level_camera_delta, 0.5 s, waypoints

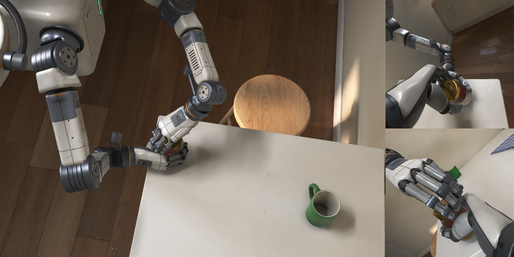R 2 1477 729, 67 19 72, 74 0 -68, 42, tips 17 17 123, 18 74 123, 4 73 125, -13 79 121, -28 84 109. L -13 1429 717, 0 100 0, 91 0 41, 75, tips 15 -2 124, 21 -92 126, 4 -92 125, -12 -93 122, -27 -94 107. Camera 1528, 3 89 46, 100 -3 0

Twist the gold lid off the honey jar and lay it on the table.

R499501499500500501484t503553478i502469491m501483494r501490499l501495501 L500501499500500500489t500493500i500504500m500505500r500505500l500504502
